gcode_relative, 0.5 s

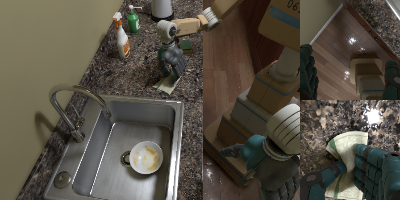R 464 -356 901, -5 10 -99, -46 88 11, 16, tips 0 -21 180, 43 21 183, 14 21 183, -14 21 183, -43 21 183. L 653 241 1037, 0 0 -100, 0 -100 0, 156, tips 0 97 180, 43 -93 183, 14 -93 183, -14 -93 183, -43 -93 183. Camera 974 258 1650, -32 -56 -77, -81 58 -8

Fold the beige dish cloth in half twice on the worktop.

T1 G91 G1 X-4.8 Y9.5 Z-0.1 A-1.2 B-0.5 C0.1 S37.4
T1 M100 (thumb) 0.0 -10.1 -0.5
T1 M100 (index) 0.0 5.3 -0.1
T1 M100 (middle) 0.0 5.3 -0.1
T1 M100 (ring) 0.0 5.3 -0.1
T1 M100 (little) 0.0 5.3 -0.1
T2 G91 G1 X-0.2 Y0.5 Z0.0
